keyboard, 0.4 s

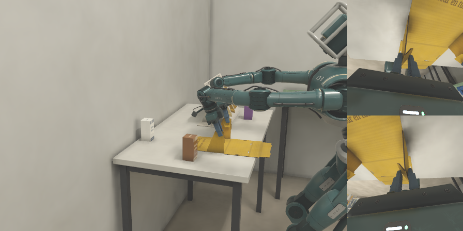R 287 540 1826, 28 93 -24, 29 15 94, 17. L 221 539 1618, 37 93 4, 29 -16 94, 16. Base. Camera 647, 0 27 96, 100 1 0

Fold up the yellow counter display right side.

R> f5 s1 i1 l1 x1 L> f4 k1 x1
